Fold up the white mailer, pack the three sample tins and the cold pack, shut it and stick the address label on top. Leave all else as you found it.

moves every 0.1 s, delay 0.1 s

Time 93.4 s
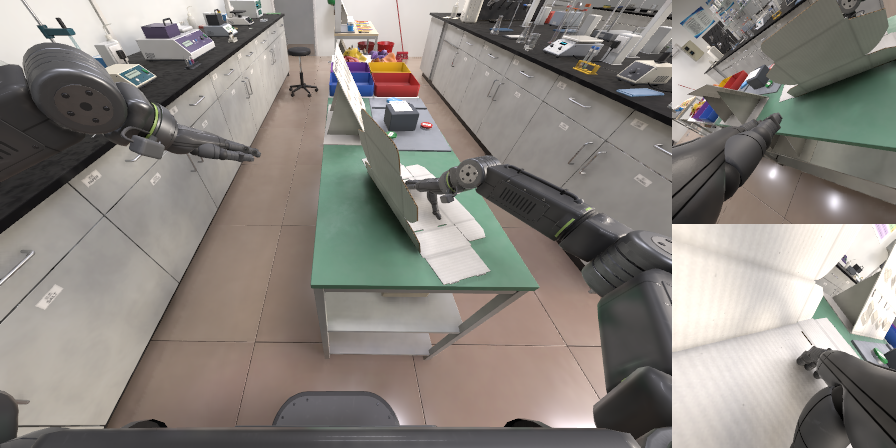C548 R563620370500600500442500581081t513469589i518610589m504614589r489611588l475603572e605570284 L446566331501600500443501418026t546413563i522380581m504370585r486381586l467397571e378542264 E500548

R528503485499506500500m499494504
R528503485499506500500m499493504
R523503487499505500500t499500500
R516503491m498492504
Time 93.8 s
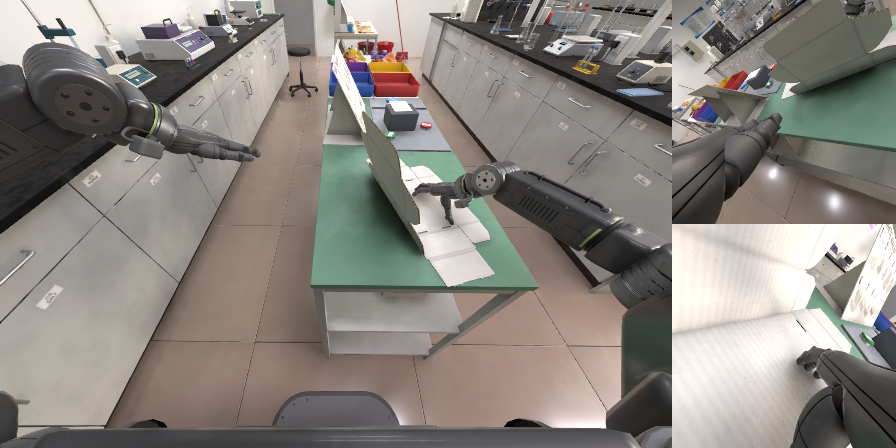C548 R572620366499600500447499585081t513469589i518610589m504613590r489611588l475604572e612569277 L446566331501600500443501418026t546413563i522380581m504370585r486381585l467397571e378542264 E500548

hold
Rt499500500
Rm498492503
hold
R502502498m498492504 L502500499
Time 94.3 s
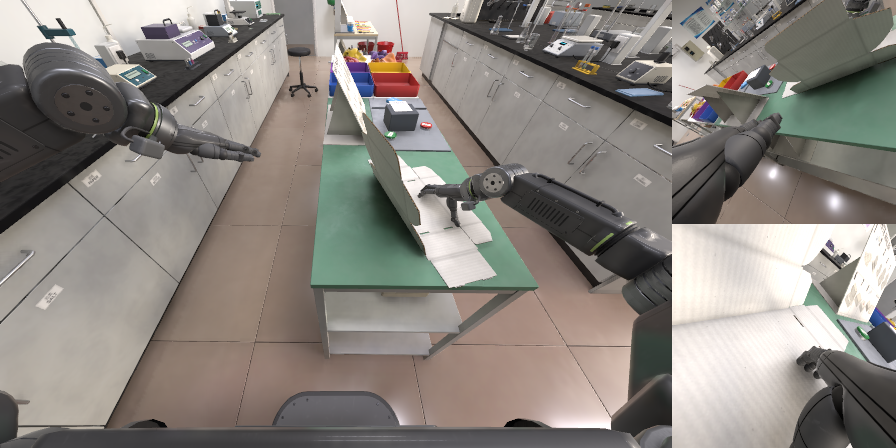C548 R574620365499600501448499585081t513468589i518610589m503611590r489611588l474604572e613569276 L446566331501600500443501418026t546413563i522380581m504370585r486381585l467397571e378542264 E500548

R501495498 L509503499501501500500
R501485499 L518508500502502499500
R501469499 L531515500503504498500
R501455498m501501500 L542520500503505497500
